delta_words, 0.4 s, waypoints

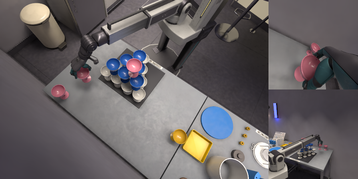R -294 814 409, 0 100 0, -84 0 -55, 82, tips 15 -1 122, 24 98 121, 6 95 123, -8 29 72, -16 30 62. Base. Camera 981, 5 94 34, 100 -5 0

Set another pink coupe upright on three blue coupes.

R right 40 up 90 away 20 tipaway 0 close 15t500510501i500496501m500495500r500499495l500501497 B500500500
